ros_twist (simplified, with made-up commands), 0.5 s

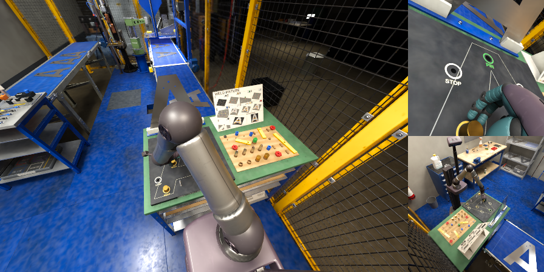R 521 176 43, 0 0 -100, 88 -47 0, 30, tips 15 23 124, 25 68 125, 5 68 125, -10 42 57, -22 41 51. Base. Camera 19 132 758, 66 -20 -72, -29 -96 0

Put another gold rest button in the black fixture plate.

twist: {linear: {x: -0.001, y: 0.000, z: 0.057}, angular: {x: 0.00, y: 0.00, z: 0.00}}
gripper: {position: 0.038}
thumb: {thumb_x: 0.000, thumb_y: -0.003, thumb_z: 0.000}
index: {index_x: -0.001, index_y: 0.005, index_z: 0.000}
middle: {middle_x: 0.001, middle_y: 0.007, middle_z: 0.000}
ring: {ring_x: 0.000, ring_y: -0.002, ring_z: 0.012}
little: {little_x: 0.000, little_y: -0.002, little_z: 0.010}
cmd_vel: {linear: {x: 0.000, y: 0.000}, angular: {z: 0.000}}
